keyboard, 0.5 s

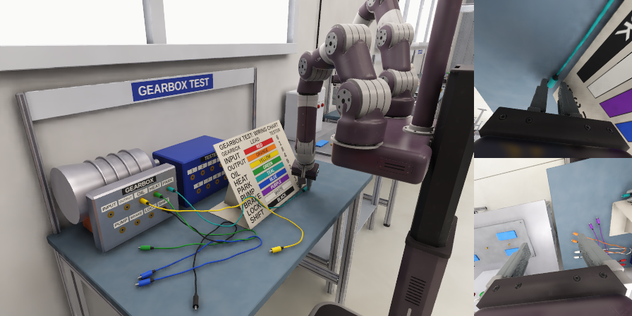R 482 255 1392, 0 100 0, -62 0 -78, 94. L 276 541 1083, 16 90 41, -89 -5 46, 23. Base. Camera 1431, 0 36 93, 100 0 0

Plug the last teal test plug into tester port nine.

L> d1 f7
